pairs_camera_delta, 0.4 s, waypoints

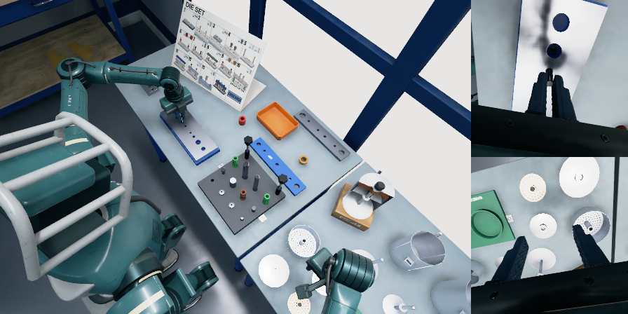R 214 306 691, 0 47 88, -60 -71 38, 62. L -216 -160 1095, -1 47 88, 81 -52 28, 9. Base. Camera 1808, 1 -48 -88

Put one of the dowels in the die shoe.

L: position x=+0 y=+4 z=+7 grip=-9 | base forward=+0 left=+0 turn_left=+0.0
